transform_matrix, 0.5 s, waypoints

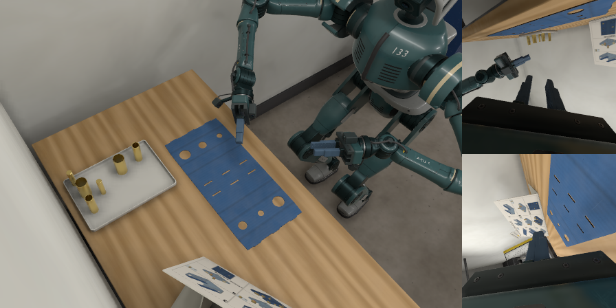R 636 -48 114, 63 74 -25, -28 -9 -96, 0. L 475 114 123, 84 -54 0, 50 79 36, 28. Base. Camera 1135 513 1099, -37 -44 -82, -80 60 4
right matrix: 0.727 -0.281 0.627 0.636 -0.670 -0.088 0.737 -0.048 -0.152 -0.956 -0.252 0.114; gripper: 0.000
left matrix: 0.196 0.501 0.843 0.475 0.302 0.787 -0.538 0.114 -0.933 0.360 0.003 0.123; gripper: 0.028
base: 0.000 0.000 0.000

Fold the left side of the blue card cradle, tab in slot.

right matrix: 0.235 -0.767 0.596 0.674 -0.804 0.191 0.563 -0.049 -0.546 -0.612 -0.572 0.072
left matrix: -0.110 0.283 0.953 0.474 -0.492 0.818 -0.299 0.148 -0.864 -0.502 0.049 0.100; gripper: 0.027
